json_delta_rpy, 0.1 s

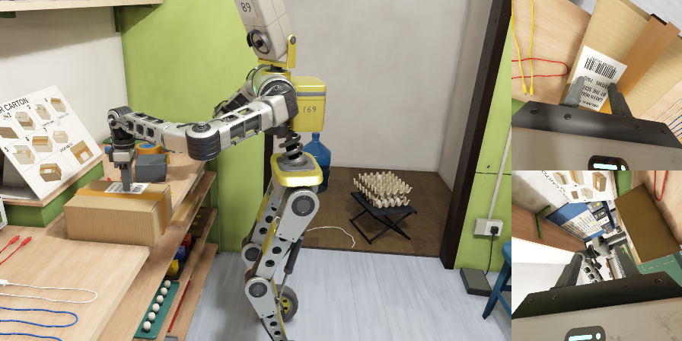R 393 37 199, 79 61 7, -9 23 -97, 60. L 522 244 132, 0 1 -100, -3 100 1, 44. Base. Camera 239 1469 675, -8 -92 -38, -100 9 1

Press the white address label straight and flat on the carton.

{"left": {"position": {"x": -2.1, "y": 0.2, "z": -3.2}}}
